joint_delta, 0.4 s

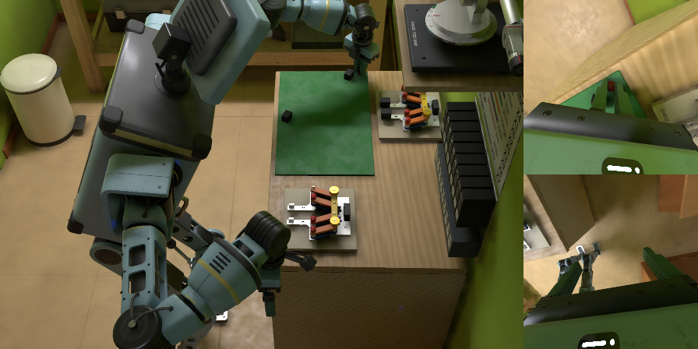R joints 108 87 -69 133 -80 101 -133, 329 -383 221, 0 0 -100, 0 -100 0, 110. L joints 106 52 -103 46 -80 72 -142, 570 562 23, 0 0 -100, 71 -71 0, 14. Torso joints 428. Base. Camera 417 -1182 1563, -7 64 -76, 100 5 -5

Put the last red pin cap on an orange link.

R500501500500500500500500 L551543497613471533573486 B500500500
